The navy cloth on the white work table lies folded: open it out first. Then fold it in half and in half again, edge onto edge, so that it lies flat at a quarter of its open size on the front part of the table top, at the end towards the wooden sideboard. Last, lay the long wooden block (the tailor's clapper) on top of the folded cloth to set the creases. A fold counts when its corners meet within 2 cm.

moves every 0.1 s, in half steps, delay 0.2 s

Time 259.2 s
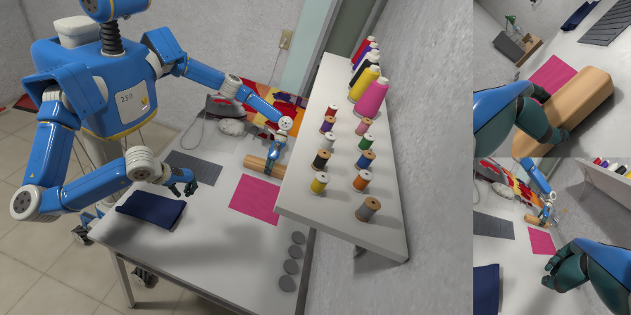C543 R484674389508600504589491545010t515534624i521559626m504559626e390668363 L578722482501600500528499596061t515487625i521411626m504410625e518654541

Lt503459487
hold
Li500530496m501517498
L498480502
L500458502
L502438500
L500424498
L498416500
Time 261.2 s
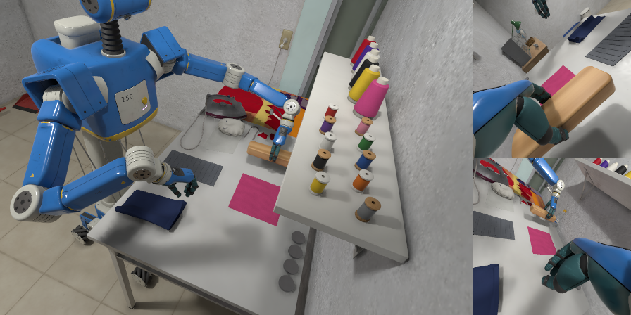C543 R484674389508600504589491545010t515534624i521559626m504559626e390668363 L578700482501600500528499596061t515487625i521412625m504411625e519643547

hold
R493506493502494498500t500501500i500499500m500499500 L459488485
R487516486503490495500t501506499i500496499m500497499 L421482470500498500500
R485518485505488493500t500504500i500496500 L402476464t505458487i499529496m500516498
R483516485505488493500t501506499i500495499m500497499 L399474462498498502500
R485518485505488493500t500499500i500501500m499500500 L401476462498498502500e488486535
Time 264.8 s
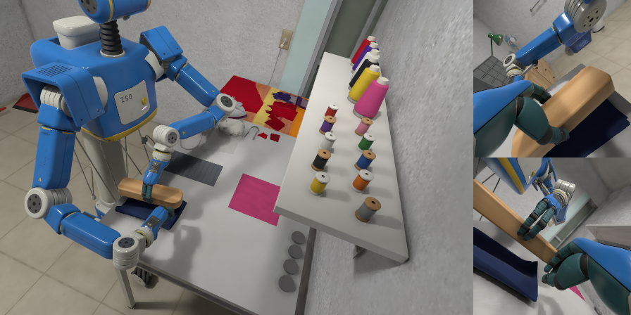C543 R471711387525582552537442573003t515538625i521556625m504556626e382690381 L454705412500600501518499598061t516487625i521412625m504411625e510660502

hold
L501494504
hold
hold
R501516506
R504532509
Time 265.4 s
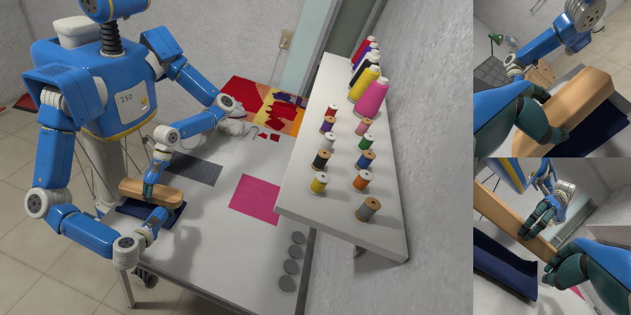C543 R471711387525582552537442573003t515538625i521556625m504556626e382690381 L454705412499600501518500598061t516487625i521412625m504411625e511660502

R502534512
R500526512
R500522512
R501518514
R501516514
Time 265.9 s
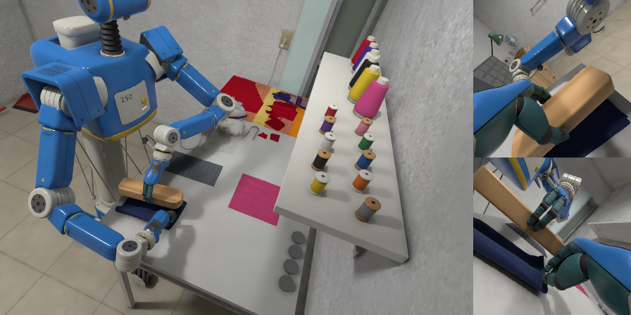C543 R472719389525582552537442573003t515538625i521556625m504556626e383692383 L454705412499600501518500598061t516487625i521412625m504411625e511660502

R500514510
R499508506
Lt501458487
hold
hold
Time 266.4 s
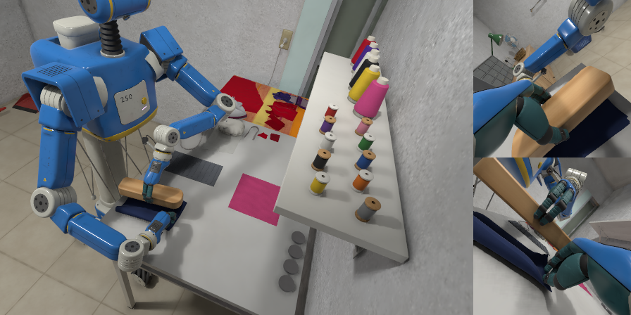C543 R472723391525582552537442573003t515538625i521556625m504556626e383693385 L454705412499600501518500598061t516487625i521412625m504411625e511660502

hold
hold
R501496504t499500500
hold
Lt504458487
hold
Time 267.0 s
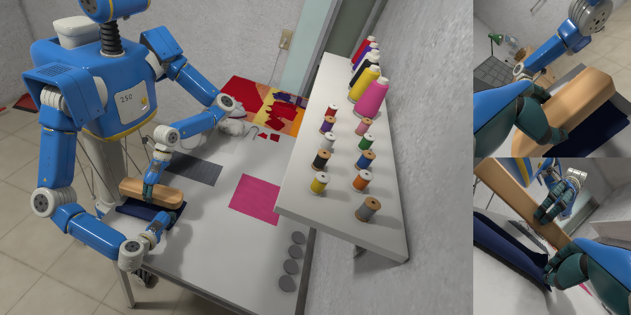C543 R472723391525582552537442573003t515538625i521556625m504556626e383693385 L454705412499600501518500598061t514487624i521412625m504411625e511660502

hold
R498498502 L502512500500496498500
R498500500 L504530497500492498500
R500502498 L502538500
R500500498t501499500 L500534500498498500500t505458487
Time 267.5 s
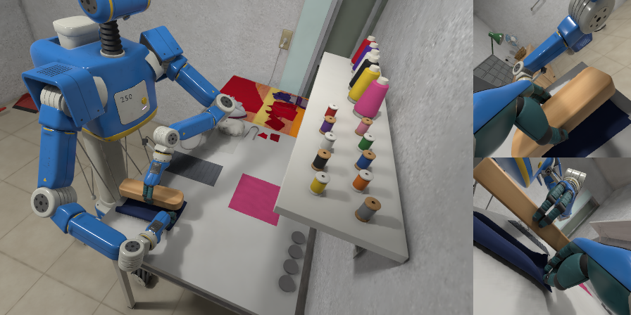C543 R472723391525582552537442573003t515538625i521556625m504556626e383693385 L455708412500600501516499599061t514487624i521412625m504411625e510661502

L500524502
L501516508
R498498502 L502510510
Rt500497500 L501508508
L501510508
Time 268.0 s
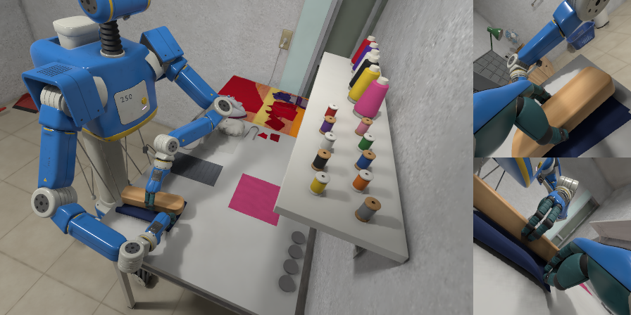C543 R472724390525582552537442573002t515539624i521556625m504556626e383693384 L456716412500600500515500599061t515487625i521412625m504411625e508666504

L501510508
L499504506
Rt500497501 L499498504
hold
hold
